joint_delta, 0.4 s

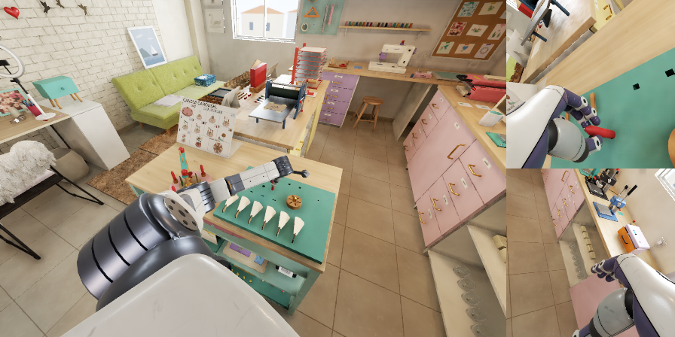R joints 102 40 -82 118 -112 102 -90, 514 -137 423, 0 0 -100, 96 -29 0, 96, tips 15 -12 123, 21 106 124, 4 106 125, -13 107 122, -28 104 102. L joints 24 42 -25 82 11 -79 57, 569 479 74, -12 12 -99, -71 -70 0, 11, tips 15 -34 125, 24 -62 125, 6 -59 125, -10 -41 65, -22 -39 59. Torso joints 822. Head 51 42. Camera 103 65 720, 47 58 -67, 77 -63 0

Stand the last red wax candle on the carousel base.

L500500500499500500500489t500496500i499502500m500504500r500500500l500500500
